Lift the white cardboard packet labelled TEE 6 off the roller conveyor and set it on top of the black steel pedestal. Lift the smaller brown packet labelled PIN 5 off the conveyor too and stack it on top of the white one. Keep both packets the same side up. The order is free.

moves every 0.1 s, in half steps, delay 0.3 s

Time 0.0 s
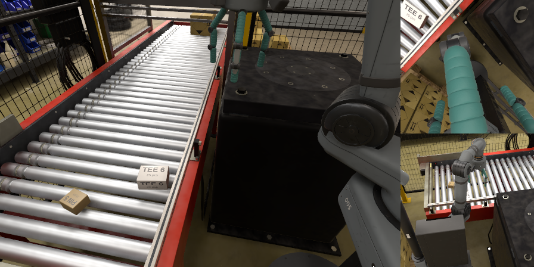C539 R522553382500600500519500598128e565484341

hold
B505500500
B517500500
B532500500
B545500499
B553500499
B555500499
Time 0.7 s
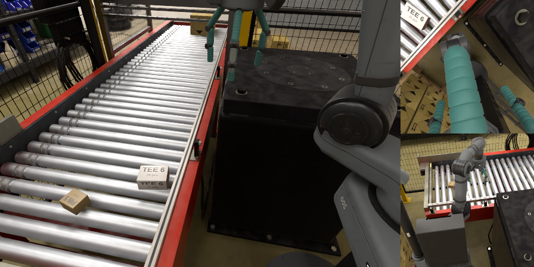C539 R519552382500600500519500598128e562484342

B551500500
B541500500
B527500500
hold
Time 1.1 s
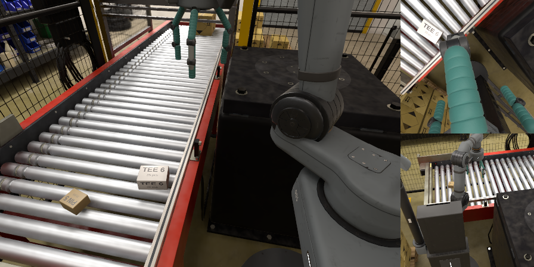C539 R496553387500600500519500598128e541484346

hold
hold
hold
hold
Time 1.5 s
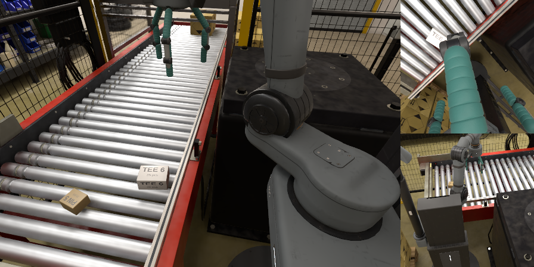C539 R486553389501600500519500598128e528484348

hold
hold
R497524498500508500478
R491552492500520500500
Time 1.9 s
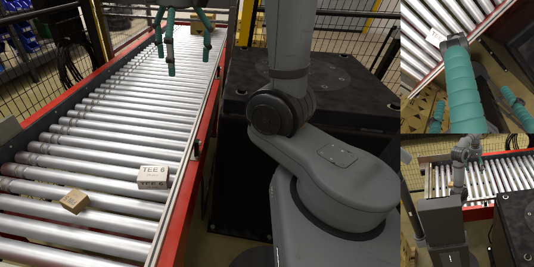C539 R487553389500600500519500598128e529484348

R479574485500532500500
R469586482500542500500
R458594477502550501500
R450596475502558501500
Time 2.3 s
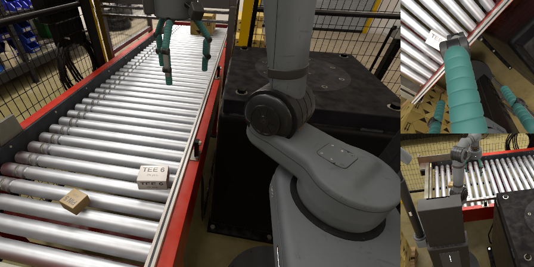C539 R485560388500600500529500596128e528484348

R446592473501562503500
R447592471501562503500
R453592470502562501500
R455594469502562501500
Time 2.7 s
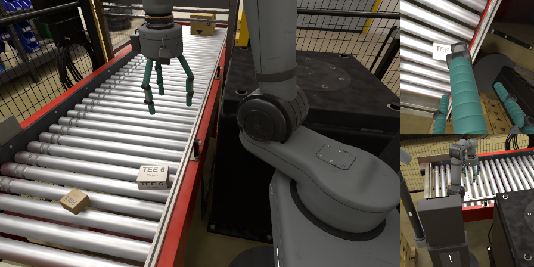C539 R476581383501600499564500577106e519486348

R458596473503560502500
R463600476502558504500
R469602482501554503500
R475600488502546501500
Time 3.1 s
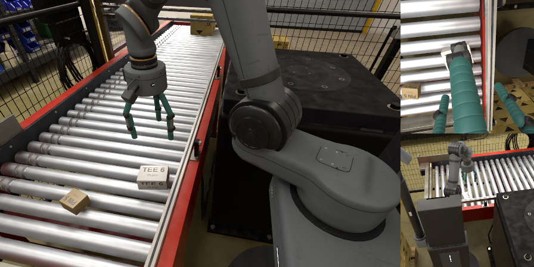C539 R466602376501600499592499540106e504490349

R483592493502530501500
R492580493501516503500
R498562496
R500542500
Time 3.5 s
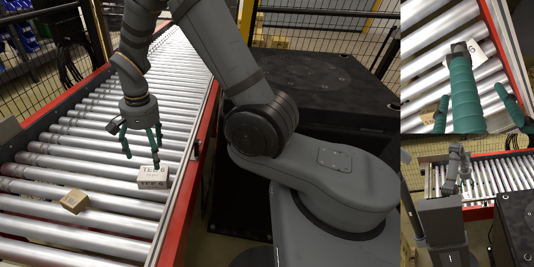C539 R459624373501600499600499503106e488500353

R500522500
hold
R500500500502500501500
hold
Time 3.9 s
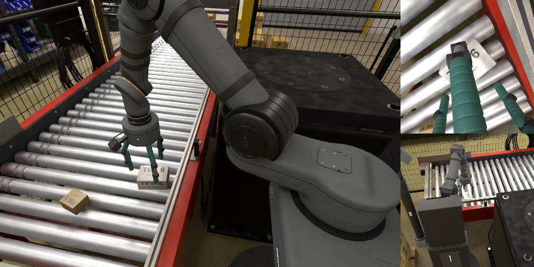C539 R459636372501600499600499499106e480509357

hold
R498512508
R497524512
R497534510
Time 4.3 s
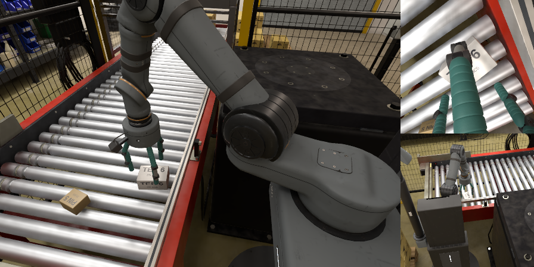C539 R459636372500600500600500499106e480509357

R498534503
R499530502
R499522502500500500460
R499514502500500500460
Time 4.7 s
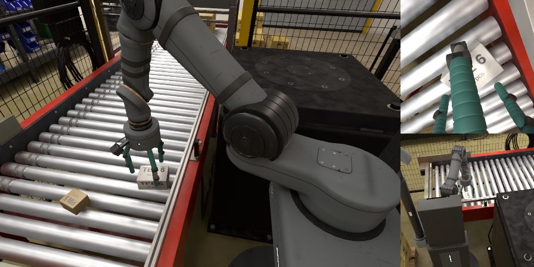C539 R458642374500600500600500499106e478513359

R500508500500500500460
R500504500500500500460
R500500500500500500460
R500500500500500500460
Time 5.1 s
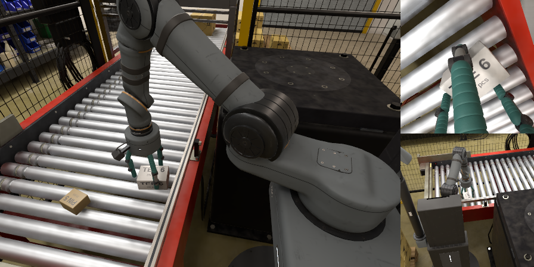C539 R458646374500600500600500499094e476517361

R500500500500500500460
R500500500502500501490
R498496499502500501490
R497482501500500500490
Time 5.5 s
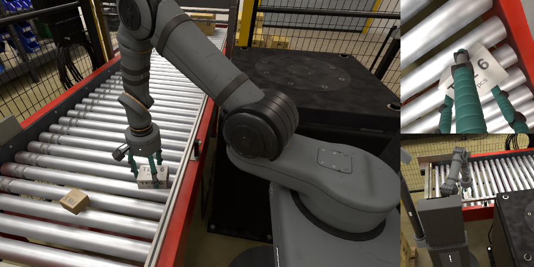C539 R458646374500600500600500499081e476518361

R498464503
R498446503
R495432501
R494428499
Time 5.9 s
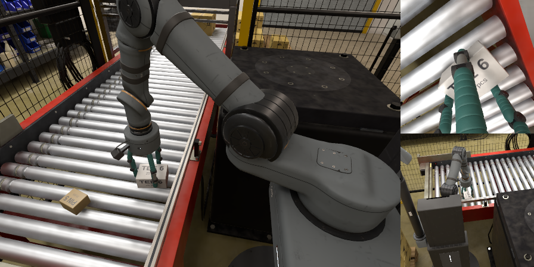C539 R458644374500600500600500499081e476516360

R494436499
R495448501
R497460505
R500478504
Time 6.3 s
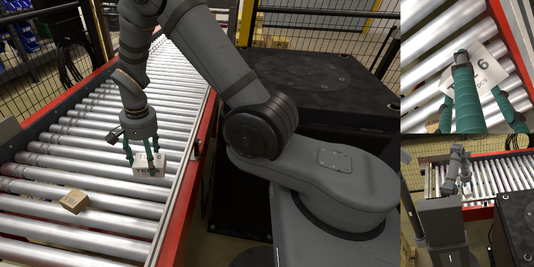C539 R457629374500600500600500499081e482507356

hold
R498500499
hold
R500496500
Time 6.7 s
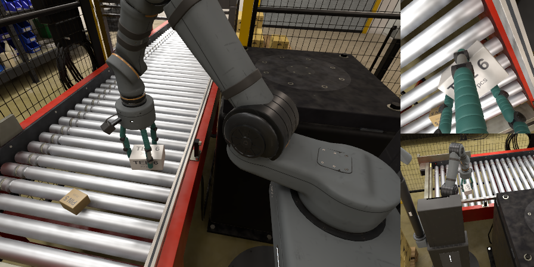C539 R457622375500600500600500499081e486502354

R503476502
R510454503500502500500
R524432510
R542418520500502500500
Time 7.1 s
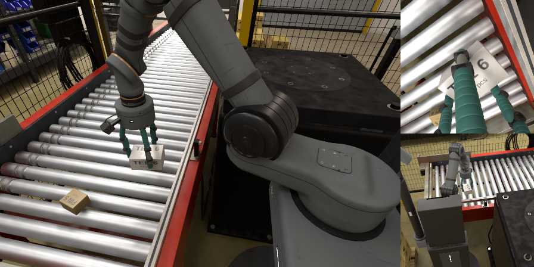C539 R456622375500600500600500499081e486502354

R559416530498504499500
R571420537498506499500
R579428539
R583434540499504497500
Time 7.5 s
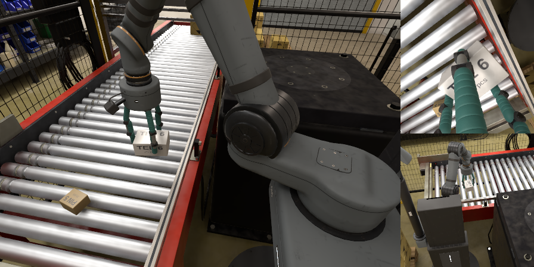C539 R463606378499600500600501497081e496494350

R586440539499506497500
R585444541499506497500
R588450544499506497500
R588452547499506497500
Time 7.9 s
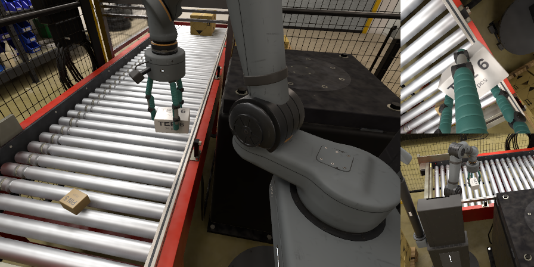C539 R480591386499600500600501494081e512487349

R587454549498506499500e556494512
R587456549500506500500
R587460546501506498500
R589462543499506497500
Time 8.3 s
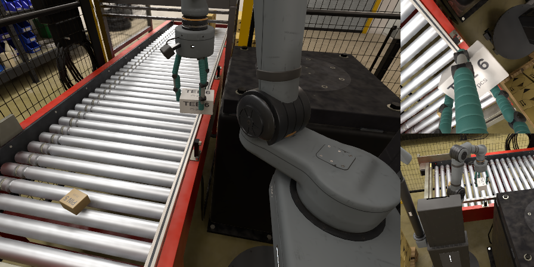C539 R498580396500600500599500490081e525485348

R589464545499506497500
R593468550500506500500
R595474551500506500500
R595478551501506498500
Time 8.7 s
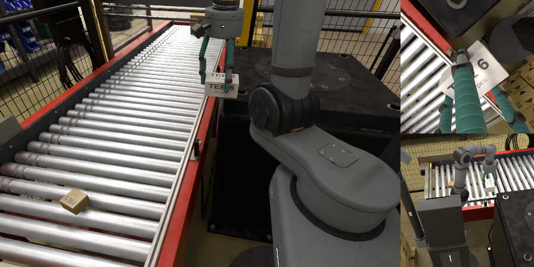C539 R517571406500600500599500485081e536484351

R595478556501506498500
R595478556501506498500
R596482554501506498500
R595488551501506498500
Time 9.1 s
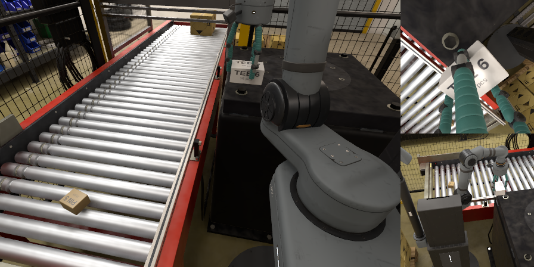C539 R538565417500600500598500481081e544485358

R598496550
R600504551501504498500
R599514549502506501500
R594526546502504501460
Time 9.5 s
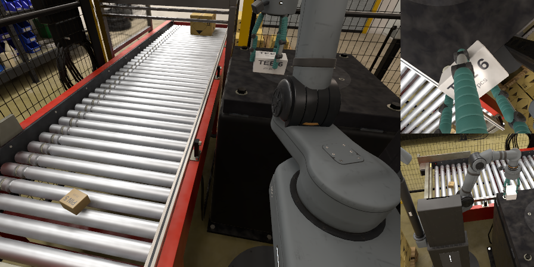C539 R559562429500600499597500477081e554487369

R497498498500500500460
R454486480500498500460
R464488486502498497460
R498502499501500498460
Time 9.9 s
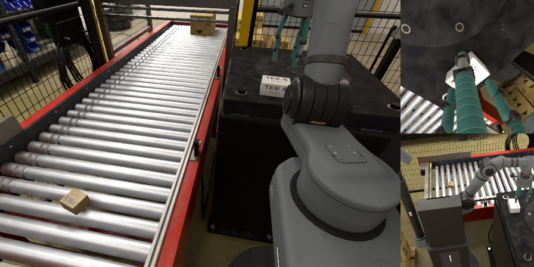C539 R579566438500600499597500474070e566492381

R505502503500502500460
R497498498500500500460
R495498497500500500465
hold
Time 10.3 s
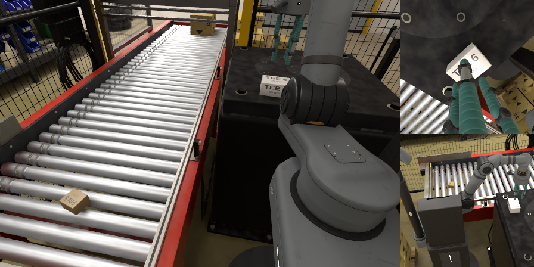C539 R572564435500600499597500475039e562491377

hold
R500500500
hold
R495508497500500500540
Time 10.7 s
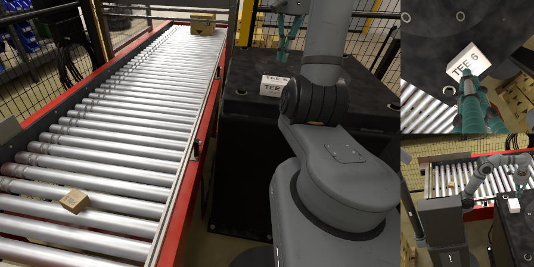C539 R572563435500600499597500474003e562491377

R484522488502500501540
R478534482502500501540
R481542484500500500540
R488544493500500500540
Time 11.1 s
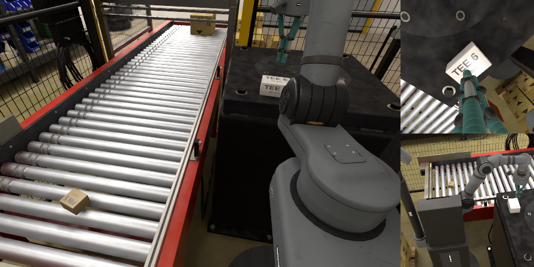C539 R571565434500600499597500474005e562490377

R492540498500500500540
R497526498500500500540
R500510500500500500540
R500502500500500500540
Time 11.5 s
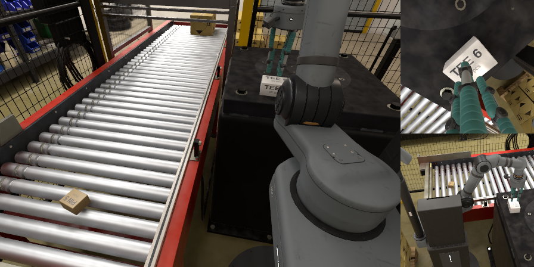C539 R567574432500600500597500475038e559489375

R500500500500500500540
R500498500500500500537
hold
R500500500
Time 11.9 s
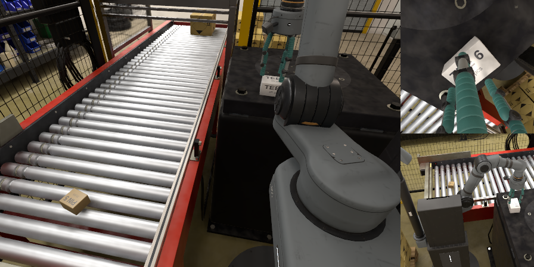C539 R567576432500600499597500474074e559490375

hold
hold
R500494500
R503490499
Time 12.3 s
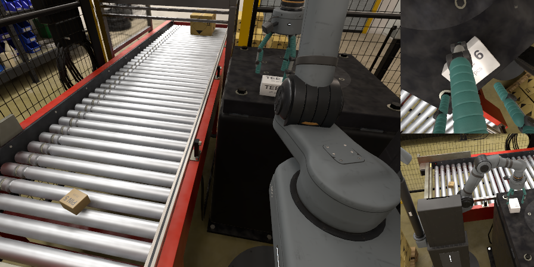C539 R567576432500600500597500474107e559490375

R503496499
R503504499
R503506499
hold
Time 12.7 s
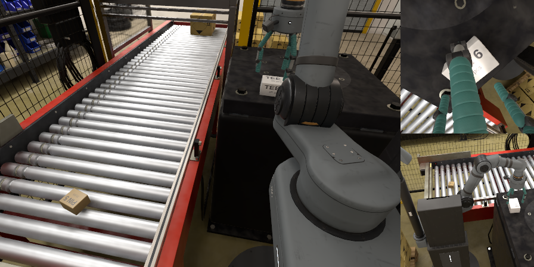C539 R567575432500600500597500474107e559490375

R500500500
hold
R497502501
R497514501
R497526501
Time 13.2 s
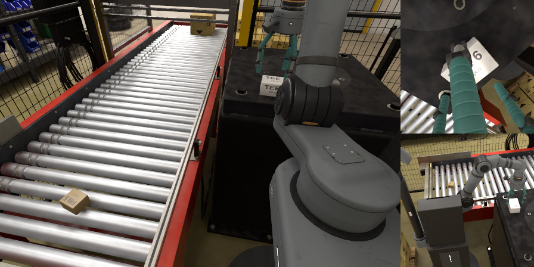C539 R568576432500600500597500474107e559490375

R499534502
R501536503
R503530502
R503520502502502501460
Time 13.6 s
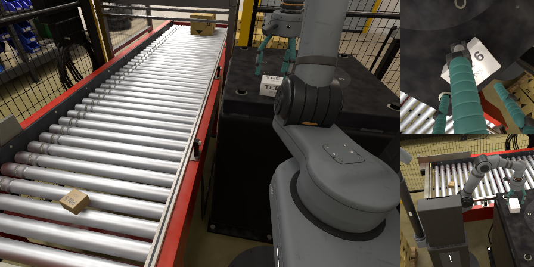C539 R567578432500600499597500474107e559490376

R501514498502500501460
R498510499500500500460
R498504499500500500460
R500500500500500500460
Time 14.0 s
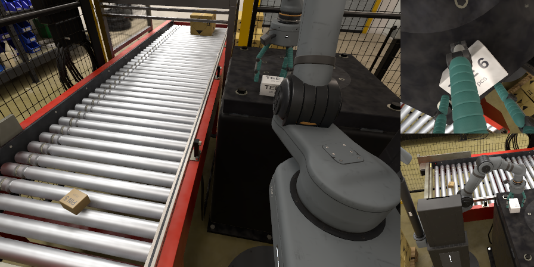C539 R568585432499600500597500474105e559491378

R500500500500500500460
R500500500500500500460
R500500500501500498490
R500498500501500498490
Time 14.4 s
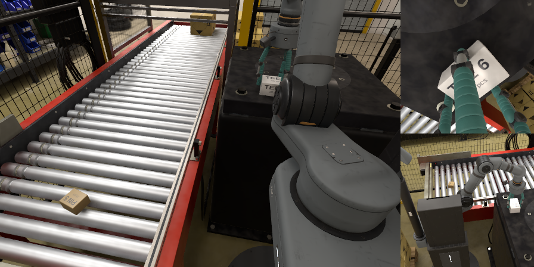C539 R568586432499600500597501474083e559491378

R499484502500500500490
R499468502
R500460500
R502462501
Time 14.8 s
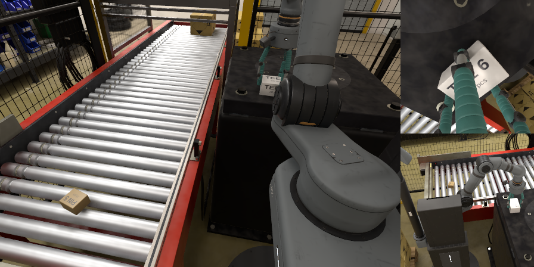C539 R568586432500600500597500474081e559491378

R501476503
hold
hold
hold
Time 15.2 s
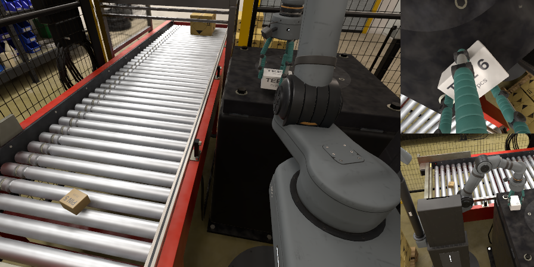C539 R567579432500600500597500474081e559490376

R518494508500502500500
R538490518500504500500
R556490528500508500500
R563492535501512498500
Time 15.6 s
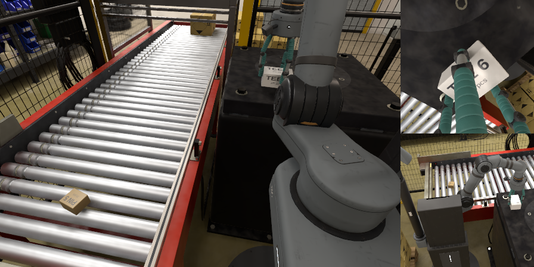C539 R568578432499600500597500474081e559490376

R562498536501512498500
R557506533501510498500
R541520524
R522532513
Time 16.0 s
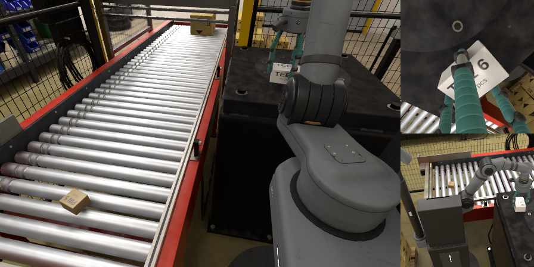C539 R578576438500600499595500468081e565493382

R508534507
R498528503
R497516501
hold
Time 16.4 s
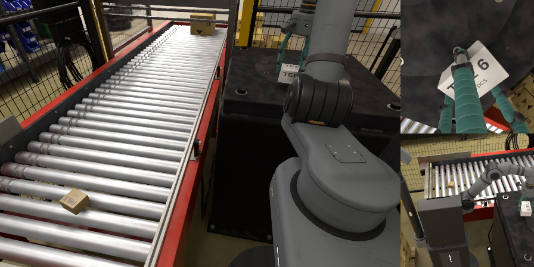C539 R588580443500600499593500464081e571498388

hold
hold
hold
R498502499
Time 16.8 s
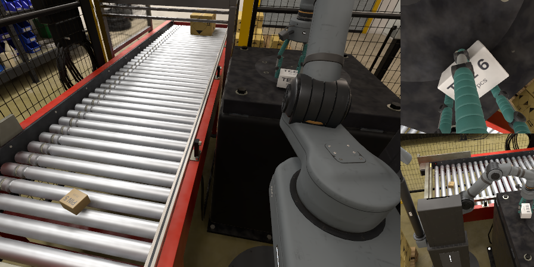C539 R587584444501600500593499464081e571499389

R499506497
R499508497
R500508500
R500508500
R500498500
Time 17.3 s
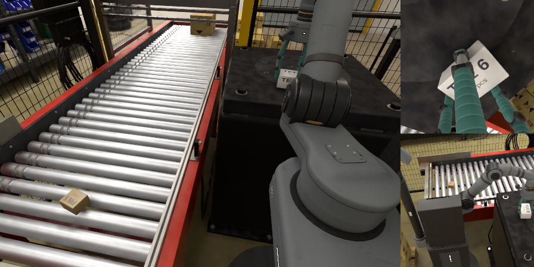C539 R587585444501600500593499464081e571498388

hold
hold
hold
hold
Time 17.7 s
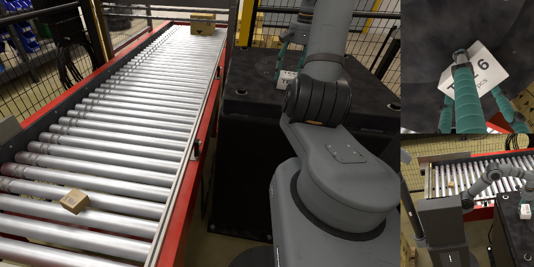C539 R588586443500600500593500464081e571499389

hold
R500500500500500500523
hold
hold
hold
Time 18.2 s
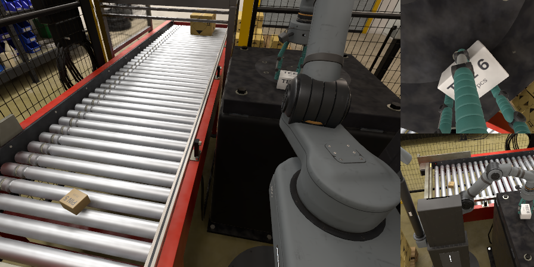C539 R587586443501600500593499464081e571499389

hold
hold
hold
R500486500
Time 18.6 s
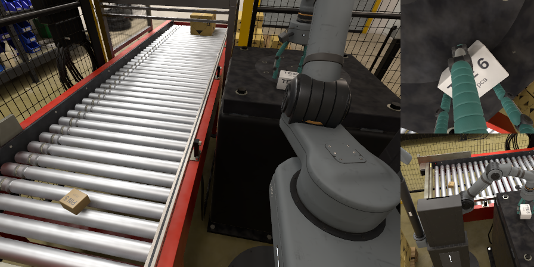C539 R587586443501600500593499464102e571499389

R500462500
R493442496
R483434490500500500486
R460438481499502502500
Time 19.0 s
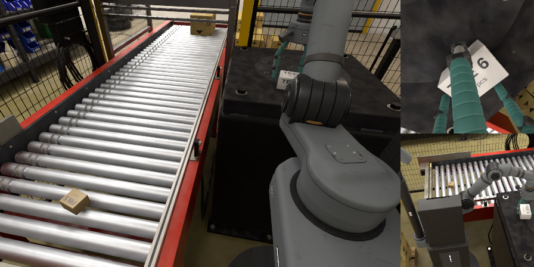C539 R587585443501600500593499464104e571498388

R437446473
R420460462
R412476456500500500500
R409488454
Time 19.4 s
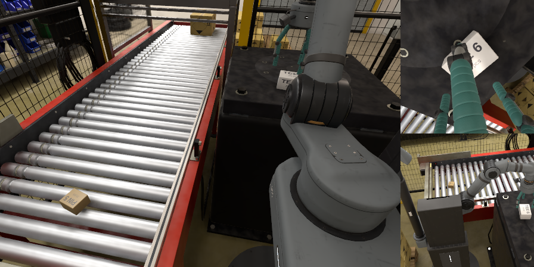C539 R583572441500600500593500464098e568495384

R404494451499502502500
R402498450
R404502451
R405504452499500502500
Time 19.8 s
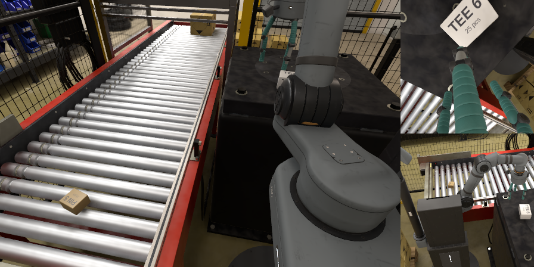C539 R565565432500600501593500463090e557489373

R404508453499502502500
R403510452
R402512450
R405514452501500503500
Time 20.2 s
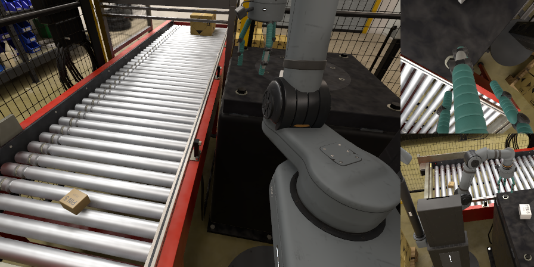C539 R544566422499600501593501462090e546486362

R408514455500502504500
R407516457
R405518456
R405520456
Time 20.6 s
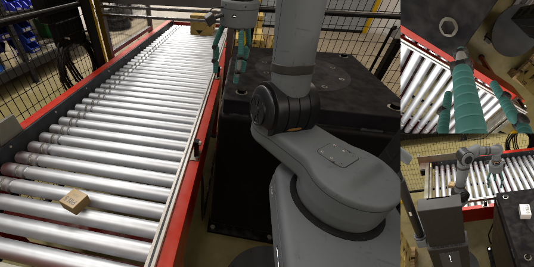C539 R523568411499600501592502462090e537484353

R406522459501502503500
R405524461
R406526459
R405526456501500503500
